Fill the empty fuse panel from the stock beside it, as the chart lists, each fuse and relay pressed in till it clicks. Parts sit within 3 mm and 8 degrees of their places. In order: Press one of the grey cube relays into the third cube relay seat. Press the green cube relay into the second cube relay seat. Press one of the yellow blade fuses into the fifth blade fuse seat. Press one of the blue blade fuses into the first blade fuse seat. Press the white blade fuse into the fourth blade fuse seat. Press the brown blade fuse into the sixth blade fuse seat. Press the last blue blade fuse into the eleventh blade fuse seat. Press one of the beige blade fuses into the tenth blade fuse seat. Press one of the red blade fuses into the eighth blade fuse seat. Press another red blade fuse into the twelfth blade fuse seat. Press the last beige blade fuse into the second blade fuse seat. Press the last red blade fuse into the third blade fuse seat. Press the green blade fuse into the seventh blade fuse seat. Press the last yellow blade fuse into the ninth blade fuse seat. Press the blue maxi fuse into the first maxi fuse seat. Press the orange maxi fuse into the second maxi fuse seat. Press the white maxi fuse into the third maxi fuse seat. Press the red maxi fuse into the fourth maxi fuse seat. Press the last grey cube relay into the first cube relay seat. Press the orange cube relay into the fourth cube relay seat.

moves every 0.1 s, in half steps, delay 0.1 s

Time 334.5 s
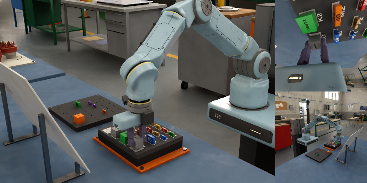C520 R499616470500600500579500561027e542533531

R500534500
R500530500
R500524500
R500514500
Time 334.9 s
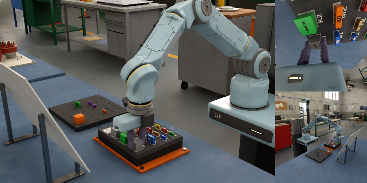C520 R499618470499600499579501561027e541534531

R500502500
R500500500
hold
hold
R500500500500500500510
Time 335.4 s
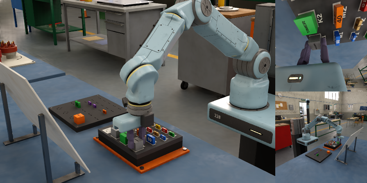C520 R499618470500600500579500561027e541534531

R500500500500500500508
hold
hold
R500488500
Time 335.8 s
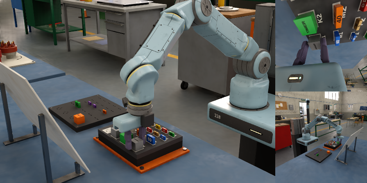C520 R499618470500600500579500561035e541534531

R500470500
R494460510
R480466528
R459476550
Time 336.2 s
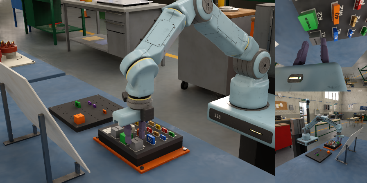C520 R498611471500600500579500561035e542530534

R440484571
R431492586
R428496591
R427500589
